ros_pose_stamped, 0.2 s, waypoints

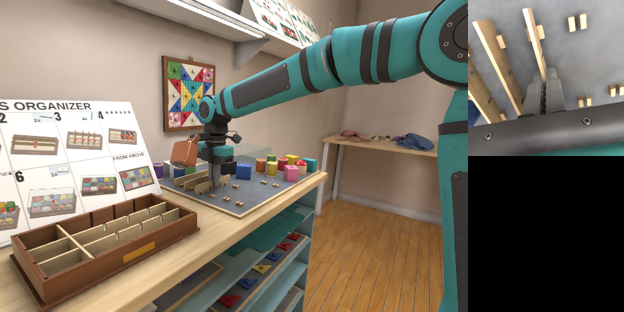R 623 -334 881, 0 0 -100, -93 36 0, 3. Camera 365 355 1136, 27 -94 -22, -96 -28 4
pose: {position: {x: 0.6227, y: -0.3343, z: 0.8805}, orientation: {x: 0.564, y: -0.826, z: 0.001, w: 0.001}}
gripper: {position: 0.0031}

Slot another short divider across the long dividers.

pose: {position: {x: 0.6225, y: -0.3332, z: 0.8850}, orientation: {x: 0.564, y: -0.826, z: 0.002, w: 0.000}}
gripper: {position: 0.0003}
